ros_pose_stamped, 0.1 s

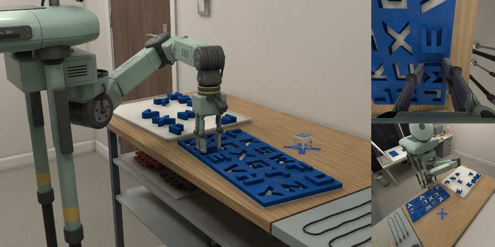R 494 -241 46, 0 0 -100, -100 10 0, 40. Base. Camera -225 -1324 517, 49 82 -30, 86 -52 -2
pose: {position: {x: 0.4944, y: -0.2409, z: 0.0462}, orientation: {x: 0.672, y: -0.740, z: 0.001, w: 0.001}}
gripper: {position: 0.0401}
base: {forward: 0.0000, left: 0.0000, turn_left: 0.000}

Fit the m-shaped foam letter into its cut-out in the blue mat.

pose: {position: {x: 0.4942, y: -0.2418, z: 0.0410}, orientation: {x: 0.672, y: -0.740, z: 0.000, w: -0.002}}
gripper: {position: 0.0389}
